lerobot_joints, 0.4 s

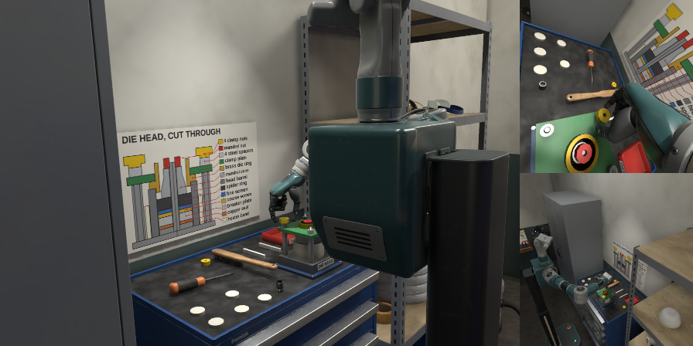R joints 111 74 -121 102 113 -45 -34, 513 -284 155, 0 0 -100, 64 76 0, 23, tips 15 20 124, 15 73 125, 6 43 74, -10 40 66, -22 40 59. Torso joints 848. Base. Camera -296 634 496, 69 -70 -16, -72 -70 -4
{"j1.pos": 110.8, "j2.pos": 74.3, "j3.pos": -121.1, "j4.pos": 102.1, "j5.pos": 112.7, "j6.pos": -45.4, "j7.pos": -33.6, "grip.pos": 24, "thumb_x.pos": 15.0, "thumb_y.pos": 20.0, "thumb_z.pos": 124.1, "index_x.pos": 14.8, "index_y.pos": 73.2, "index_z.pos": 125.3, "middle_x.pos": 6.5, "middle_y.pos": 43.3, "middle_z.pos": 74.1, "ring_x.pos": -9.7, "ring_y.pos": 40.4, "ring_z.pos": 65.8, "little_x.pos": -21.6, "little_y.pos": 39.6, "little_z.pos": 59.1, "t1.pos": 847.5, "forward.pos": 0.0, "left.pos": 0.0, "turn_left.pos": 0.0}

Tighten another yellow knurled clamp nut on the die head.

{"j1.pos": 101.4, "j2.pos": 62.4, "j3.pos": -112.8, "j4.pos": 82.0, "j5.pos": 134.5, "j6.pos": -73.2, "j7.pos": -87.4, "grip.pos": 24, "thumb_x.pos": 15.1, "thumb_y.pos": 20.1, "thumb_z.pos": 124.2, "index_x.pos": 14.7, "index_y.pos": 73.0, "index_z.pos": 125.3, "middle_x.pos": 5.7, "middle_y.pos": 43.8, "middle_z.pos": 74.0, "ring_x.pos": -9.8, "ring_y.pos": 40.3, "ring_z.pos": 65.3, "little_x.pos": -21.3, "little_y.pos": 39.6, "little_z.pos": 58.5, "t1.pos": 848.3, "forward.pos": -0.1, "left.pos": -0.1, "turn_left.pos": 0.0}
